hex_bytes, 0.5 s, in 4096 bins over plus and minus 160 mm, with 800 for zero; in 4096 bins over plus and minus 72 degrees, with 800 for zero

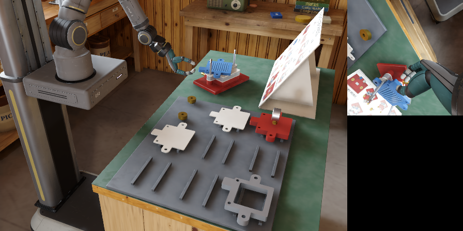R 71 585 1241, 97 4 -22, -3 100 1, 18, tips 13 25 104, 18 55 105, 3 57 105. Base. Camera 657, 0 55 84, 100 1 0

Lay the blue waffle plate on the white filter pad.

8028219537D37FA7F9BE47F68098027FD7FB7FD8007FC800800800800
